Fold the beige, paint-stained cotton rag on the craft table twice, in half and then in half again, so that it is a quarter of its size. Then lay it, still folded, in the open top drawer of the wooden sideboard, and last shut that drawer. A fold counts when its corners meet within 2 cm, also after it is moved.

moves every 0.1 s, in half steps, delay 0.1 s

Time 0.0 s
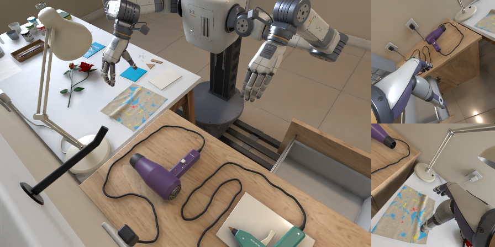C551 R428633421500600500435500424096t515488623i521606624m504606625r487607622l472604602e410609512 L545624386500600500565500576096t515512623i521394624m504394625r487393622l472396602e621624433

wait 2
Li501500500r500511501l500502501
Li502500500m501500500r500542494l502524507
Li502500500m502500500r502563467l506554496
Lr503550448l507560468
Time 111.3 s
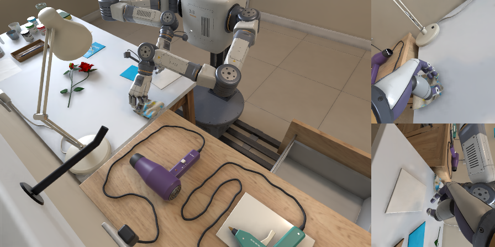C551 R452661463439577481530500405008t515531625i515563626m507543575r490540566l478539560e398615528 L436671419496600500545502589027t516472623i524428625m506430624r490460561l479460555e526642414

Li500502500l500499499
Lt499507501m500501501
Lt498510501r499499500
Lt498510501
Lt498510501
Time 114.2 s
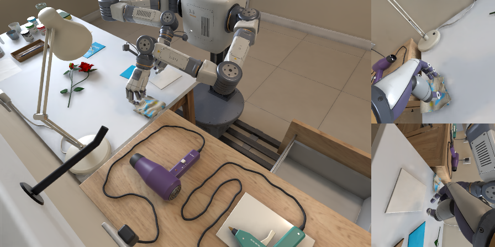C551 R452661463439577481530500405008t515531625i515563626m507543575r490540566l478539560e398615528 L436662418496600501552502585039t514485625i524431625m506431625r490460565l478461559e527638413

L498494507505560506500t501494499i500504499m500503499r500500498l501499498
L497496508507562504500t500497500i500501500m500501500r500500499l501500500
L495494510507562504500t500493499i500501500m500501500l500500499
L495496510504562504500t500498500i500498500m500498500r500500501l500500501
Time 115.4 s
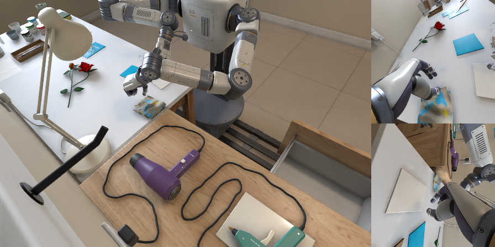C551 R452661463439577481530500405008t515531625i515563626m507543575r490540566l478539560e398615528 L436663428499599517595506469029t515475624i524431625m506431625r490460566l479461560e535645412

L502512514504536502500
L501510507503518500500
L501506501500506500500
hold
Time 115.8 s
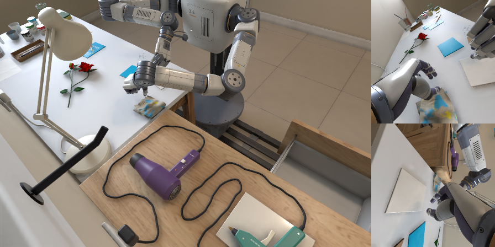C551 R452661463439577481530500405008t515531625i515563626m507543575r490540566l478539560e398615528 L436665431502598520583509445029t515475624i524431625m506431625r490460566l479461560e530647414

L500500500
hold
L500502500
L503508503
L504514507
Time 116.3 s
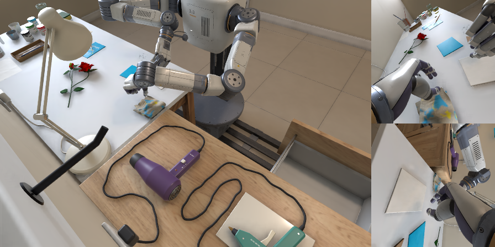C551 R452661463439577481530500405008t515531625i515563626m507543575r490540566l478539560e398615528 L436666431502598519583509445029t515475624i524431625m506431625r490460566l479461560e530648414

L505516509
L507516510
L505516509
L503512509
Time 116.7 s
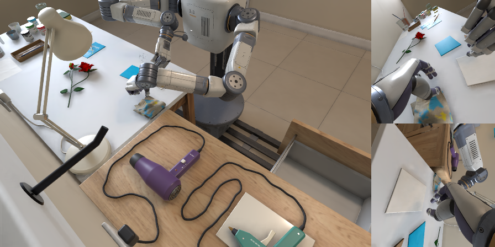C551 R452661463439577481530500405008t515531625i515563626m507543575r490540566l478539560e398615528 L438669433502598519583509445029t515475624i524431625m506431625r490460566l479461560e531650414

L501510507
L501508504
L501508501
L500506500
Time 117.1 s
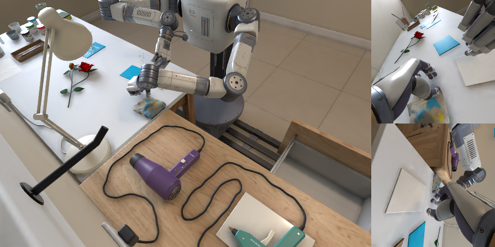C551 R452661463439577481530500405008t515531625i515563626m507543575r490540566l478539560e398615528 L438671434502598519583509445029t515475624i524431625m506431625r490460566l479461560e532651414

Lt500501500
hold
L500506500
hold
L500504500t500502501
L500496500
L501486499
L506472489497502500500
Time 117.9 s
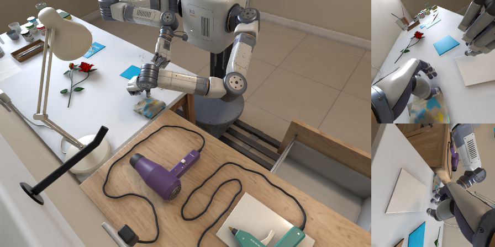C551 R452661463439577481530500405008t515531625i515563626m507543575r490540566l478539560e398615528 L438670434502598519583509445030t515476625i524431625m506431625r490460566l479461560e532651414

L513460476493502501500
L525460460487502504500t500499499
L536470444483504505500e533472483
L539486436483504502500e537476484
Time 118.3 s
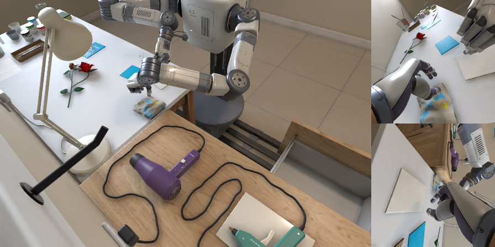C551 R452661463439577481530500405008t515531625i515563626m507543575r490540566l478539560e398615528 L442663428501599512582507443030t515476624i524431625m506431625r490460566l479461560e534647412

L536500439486504502500
L528506451489502502500
L519506465490502501500
L510502482
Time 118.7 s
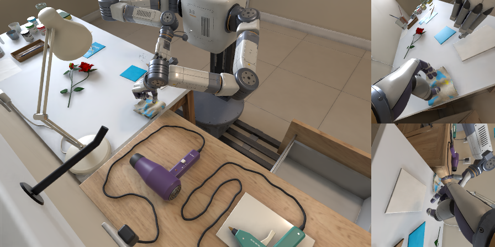C551 R452661463439577481530500405008t515531625i515563626m507543575r490540566l478539560e398615528 L449663416499600502580502441030t515476624i524431625m506431625r490460566l479461560e541644410

L503500494
hold
hold
L500514500
L500526500
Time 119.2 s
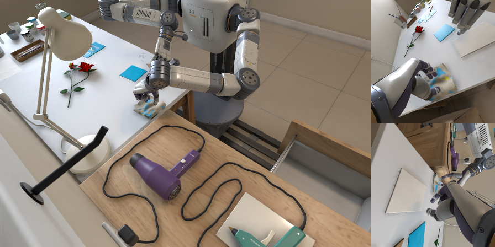C551 R452661463439577481530500405008t515531625i515563626m507543575r490540566l478539560e398615528 L450663414499600501580501440030t515476624i524431625m506431625r490460566l479461560e542644409

L500534500
L500532500
L500526500
L500516500
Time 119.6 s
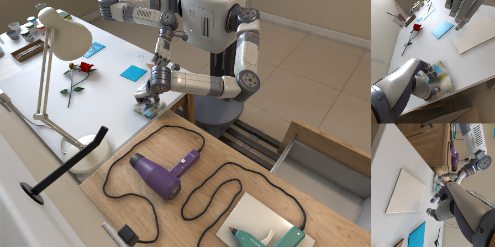C551 R452661463439577481530500405008t515531625i515563626m507543575r490540566l478539560e398615528 L450669414499600501580501440030t515476624i524431625m506431625r490460566l479461560e543647410

L500508500t500496500i500502500m500502500r500500499l500500499
Lt501491499i500504500m500504499r500500497l500500497
Lt501490498i499505499m500505499l501500497
Lr500500497
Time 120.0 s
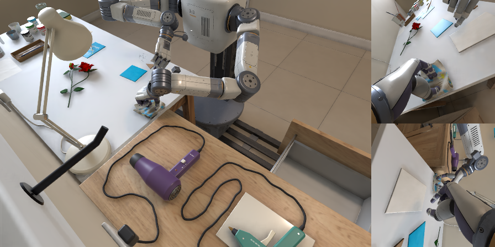C551 R452661463439577481530500405008t515531625i515563626m507543575r490540566l478539560e398615528 L450671414499600501580501440024t515472624i524433625m506433625r490460565l478461558e543648410

Lt500499500i500502500r500500497l501499498
L501502501t499503501i501499500l500500498
L500504500t499504502i501499501m500499501r500499498l500499498
L500504500
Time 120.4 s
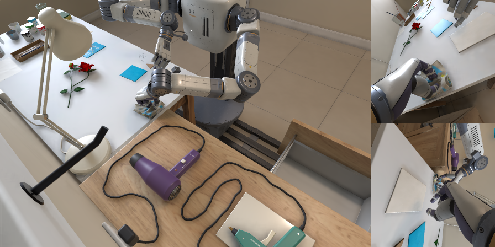C551 R452661463439577481530500405008t515531625i515563626m507543575r490540566l478539560e398615528 L450671414499600501580501440016t516467623i523436625m506436624r490460561l479460555e543648410

L500504500m500500501r500499501l500500501
Li500500501
Lm500501500r500500502l500501502
Lr500500502
Lt500498500i500502500m500502500l501500502
Lt500494498i500504499m500504499r499500500l501500500
Lt501490497i499505498m500506498r500500497l501499498
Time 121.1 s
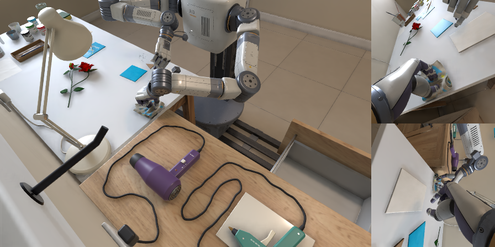C551 R452661463439577481530500405008t515531625i515563626m507543575r490540566l478539560e398615528 L450671414499600501580501440016t515468624i524437626m506437625r490459563l479461557e543648410

Li499505499
Ll500500498
Lm500501500r500499497l500500498
Lt500498500i500502499m500501500l500500498
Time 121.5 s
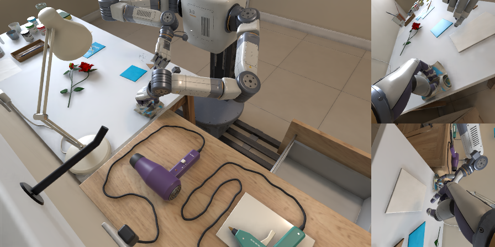C551 R452661463439577481530500405008t515531625i515563626m507543575r490540566l478539560e398615528 L450671414499600501580501440003t516460621i523441625m506442623r490459560l479460555e543648410

Lt500497500i500503499m500502500r500499497l500499498
Ll500499498
Lt500497499m500502500r500499498
Lt500497499i500503499m500502500l500499499
hold
L500502500t500497499
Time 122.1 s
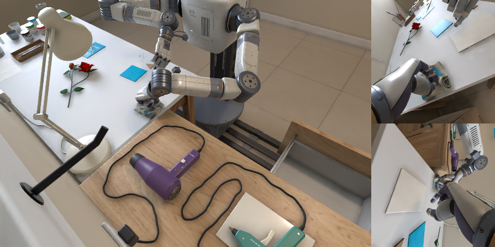C551 R452661463439577481530500405008t515531625i515563626m507543575r490540566l478539560e398615528 L450671414499600501580501440000t516459622i523443624m506444623r490457556l478458551e543648410

L499492501t500496499
L497480503
L494466505m500502500
L494460505i499503500
